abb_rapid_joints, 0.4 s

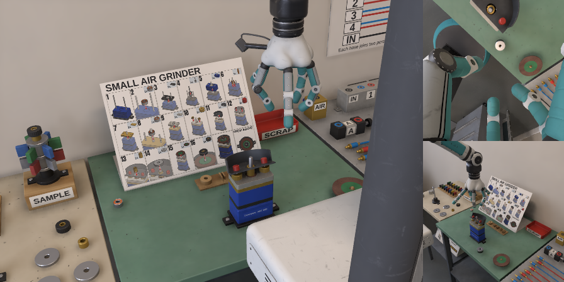R joints 4 7 121 0 54 96, 476 -31 327, -3 0 -100, -18 -98 0, 52, tips 0 -34 146, 113 -37 129, 20 27 147, -20 28 146, -113 -36 129. Torso joints 830. Base. Camera -272 417 775, 80 -29 -53, -37 -93 -5
MoveAbsJ [4.4,6.6,120.8,0.0,54.3,95.7], vmax, fine, tool0;
g_MoveTo 52.0;
Set_thumb [0.0,-34.2,146.1];
Set_index [112.8,-36.8,129.1];
Set_middle [19.8,27.2,146.5];
Set_ring [-20.2,27.5,146.3];
Set_little [-113.0,-36.4,129.1];
Set_torso [830.0];
Set_base [0.0,0.0,0.0];

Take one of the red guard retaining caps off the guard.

MoveAbsJ [1.4,13.9,115.1,0.2,53.3,125.8], vmax, fine, tool0;
g_MoveTo 51.8;
Set_index [113.1,-36.9,128.8];
Set_middle [19.9,26.9,146.1];
Set_ring [-20.4,26.8,146.2];
Set_little [-113.1,-36.4,129.4];
Set_base [0.0,-0.1,0.0];
